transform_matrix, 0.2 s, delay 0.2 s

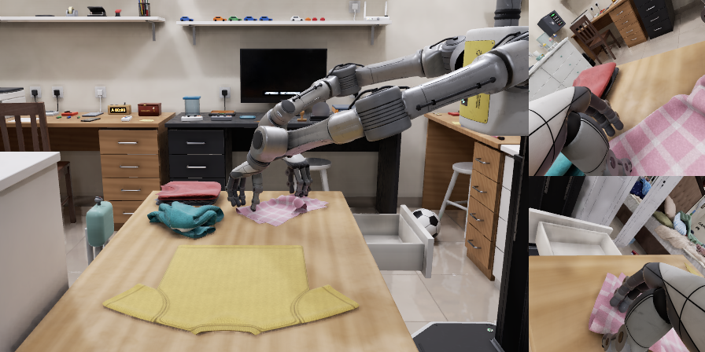R 610 -118 787, -2 3 -100, -59 81 4, 40, tips 14 23 134, 25 79 136, 6 79 136, -11 80 132. L 762 33 788, 2 -3 -100, -67 74 -3, 42, tips 14 -22 134, 25 -80 135, 6 -80 135, -11 -81 131. Base. Camera 677 1481 1222, 2 -97 -24, -100 -2 0
right matrix: -0.807 -0.591 -0.025 0.610 -0.591 0.806 0.028 -0.118 0.003 0.037 -0.999 0.787; gripper: 0.040; thumb: 0.014 0.023 0.134; index: 0.025 0.079 0.136; middle: 0.006 0.079 0.136; ring: -0.011 0.080 0.132
left matrix: -0.738 -0.674 0.018 0.762 -0.674 0.738 -0.025 0.033 0.004 -0.031 -1.000 0.788; gripper: 0.042; thumb: 0.014 -0.022 0.134; index: 0.025 -0.080 0.135; middle: 0.006 -0.080 0.135; ring: -0.011 -0.081 0.131
base: 0.000 0.000 0.000

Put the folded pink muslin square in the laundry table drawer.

right matrix: -0.807 -0.590 -0.022 0.609 -0.590 0.807 0.028 -0.118 0.002 0.036 -0.999 0.776; thumb: 0.014 0.023 0.135; middle: 0.007 0.080 0.136
left matrix: -0.738 -0.675 0.019 0.761 -0.675 0.738 -0.025 0.033 0.003 -0.032 -0.999 0.775; thumb: 0.014 -0.021 0.134; middle: 0.006 -0.081 0.135
